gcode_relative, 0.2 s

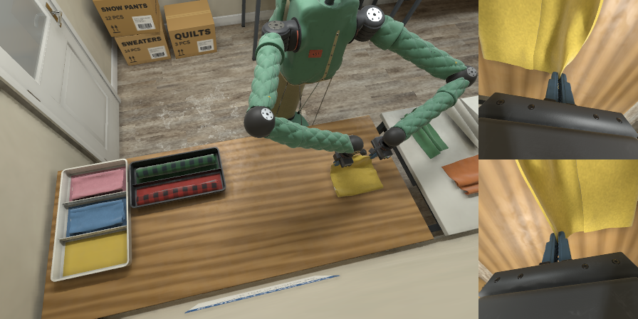R 647 -15 70, -1 0 -100, 100 0 -1, 4. L 650 193 68, -1 0 -100, -100 0 1, 4. Base. Camera 1063 -653 1272, -42 10 -90, 23 97 1

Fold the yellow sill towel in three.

T1 G91 G1 X16.4 Y-0.7 Z9.6 A0.0 B3.4 C0.0 S5.4
T2 G91 G1 X15.7 Y-0.2 Z8.9 A-0.2 B3.6 C-0.1 S0.0
